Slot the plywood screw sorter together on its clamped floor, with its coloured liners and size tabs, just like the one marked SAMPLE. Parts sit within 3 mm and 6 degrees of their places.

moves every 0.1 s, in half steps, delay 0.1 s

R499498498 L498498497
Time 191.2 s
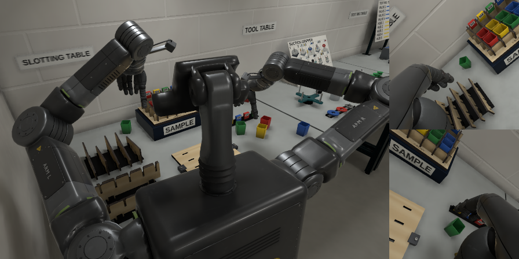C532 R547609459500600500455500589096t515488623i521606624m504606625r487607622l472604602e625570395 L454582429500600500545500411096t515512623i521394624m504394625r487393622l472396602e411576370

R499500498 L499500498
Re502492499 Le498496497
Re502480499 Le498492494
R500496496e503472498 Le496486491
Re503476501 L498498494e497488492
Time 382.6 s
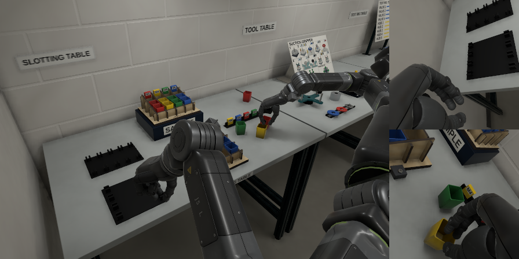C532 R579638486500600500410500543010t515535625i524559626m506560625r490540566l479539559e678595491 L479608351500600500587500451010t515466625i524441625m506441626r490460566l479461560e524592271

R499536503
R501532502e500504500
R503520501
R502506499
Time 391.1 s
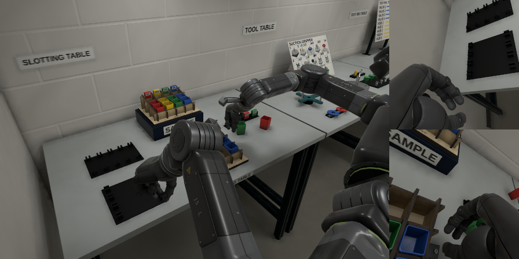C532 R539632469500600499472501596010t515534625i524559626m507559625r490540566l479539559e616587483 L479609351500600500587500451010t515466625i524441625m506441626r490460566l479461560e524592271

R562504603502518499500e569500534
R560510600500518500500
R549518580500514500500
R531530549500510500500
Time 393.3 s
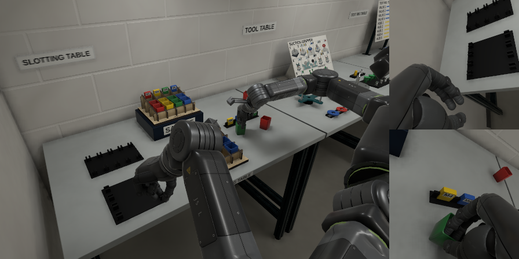C532 R552645491500600500488500599001t515538625i524555626m507555625r490540566l479540559e631594490 L479609351500600500587500451010t515466625i524441625m506441626r490460566l479461560e524592271

Rt501507498i499497499m499498499r500500499
R503496501t501513495i499495497m499496497r500500497l500500498
R503484501t502516493i498493496m499494496e500486500
R503460501r500500497l500500497e499472498
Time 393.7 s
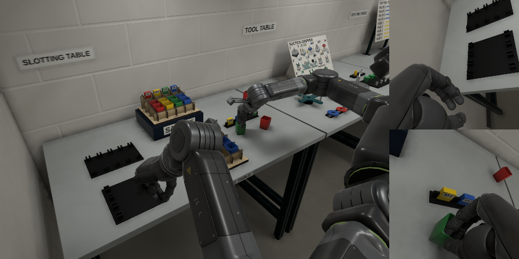C532 R552644491500600500488500599000t515541624i524554625m506555625r490540564l479540558e631593490 L479609351500600500587500451010t515466625i524441625m506441626r490460566l479461560e524592271

R502438499i498492497m500492497r500500497
R502424499t501514495r500500497l501501498
R496428486500496500500r500500497l501501498
R486438464503492501500
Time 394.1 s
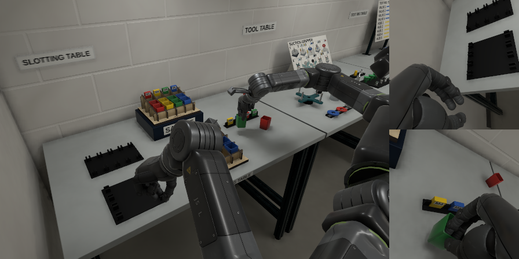C532 R552631490500600501487499599000t515540624i524553625m507554625r490540560l479540555e631587489 L479608351500600500587500451010t515466625i524441625m506441626r490460566l479461560e524592271

R473452436503486501500r500501497l500500498
R465460416506480501500e453462475
R458466401506476501500l500500498e445450467
R457470397507476503500e442454461
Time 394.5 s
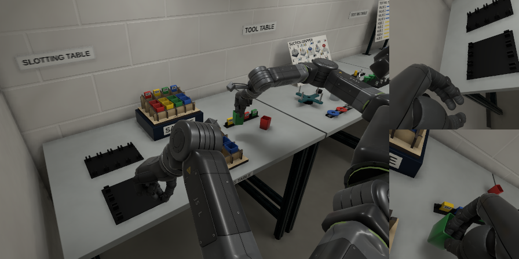C532 R544623474499600504474496597000t515540624i524553625m507554625r490541558l479540553e622579485 L479609351500600500587500451010t515466625i524441625m506441626r490460566l479461560e524592271

R456474395507476503500r499501499l500501499e441468460
R456476395507474503500e441458453
R455478398504474502500e446458449
R455478398505476504500r500501499l500501499e444468446
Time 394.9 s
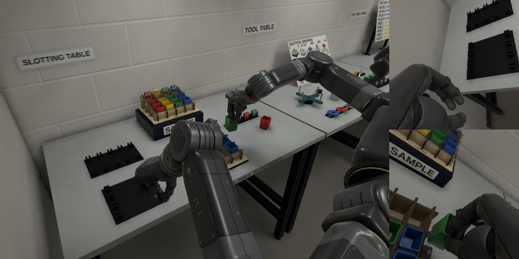C532 R534618451496600508456491589000t515540624i524553625m507554625r490542557l478541552e610571475 L479609351500600500587500451010t515466625i524441625m506441626r490460566l479461560e524592271

R460494405504478502500e444490450
R467520419504480502500e450508459
R480540446502486503500e465522475
R492550477e478524488
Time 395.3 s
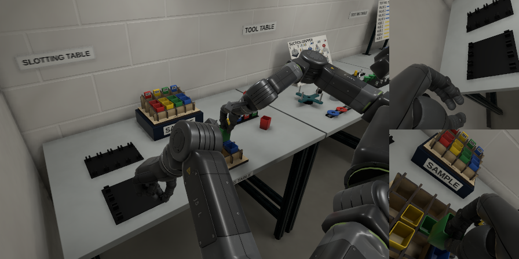C532 R527621437494599511446488584000t515540624i524553625m507554625r490543556l478542551e600572467 L479609351500600500587500451010t515466625i524441625m506441626r490460566l479461560e524592271

R500538496e493518500
R504520502
hold
hold
